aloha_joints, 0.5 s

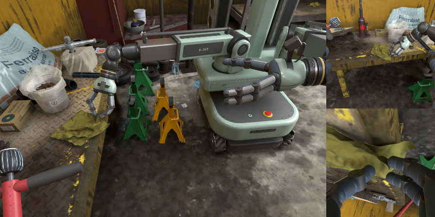R joints 75 96 135 31 -67 -164, 337 -784 488, 58 -33 -74, 19 94 -27, 14, tips 0 -16 145, 12 17 146, -12 14 145. L joints -29 106 244 76 -81 19, 540 -370 759, -27 -95 -18, -96 28 0, 126, tips 0 75 145, 12 -74 147, -12 -74 147. Torso joints 106. Camera 916 -546 1024, -73 3 -68, 8 100 -4
[-0.505, 1.857, 0.244, 1.335, -1.410, 0.325, 1.00, 0.000, 0.075, 0.145, 0.012, -0.074, 0.147, -0.012, -0.074, 0.147, 1.306, 1.670, 0.135, 0.543, -1.165, -2.864, 0.11, 0.000, -0.016, 0.145, 0.012, 0.017, 0.146, -0.012, 0.014, 0.145, 0.106]

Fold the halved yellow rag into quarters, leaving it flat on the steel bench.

[-0.505, 1.857, 0.244, 1.335, -1.410, 0.324, 1.00, 0.000, 0.075, 0.145, 0.012, -0.074, 0.147, -0.012, -0.074, 0.147, 1.305, 1.684, 0.135, 0.539, -1.177, -2.855, 0.24, 0.000, -0.024, 0.146, 0.012, 0.023, 0.146, -0.012, 0.024, 0.146, 0.106]
